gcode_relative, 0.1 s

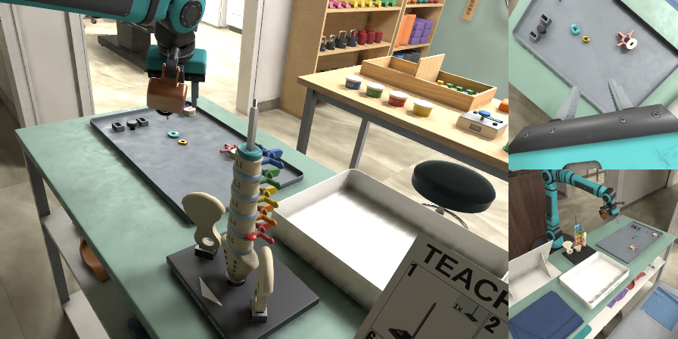R 703 249 959, 21 31 -93, 83 -56 0, 53. Camera 337 -446 1268, 56 65 -52, 79 -60 10

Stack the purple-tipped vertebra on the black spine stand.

G91 G1 X14.0 Y23.3 Z-8.8 A-0.1 B-0.1 C3.5 S53.3
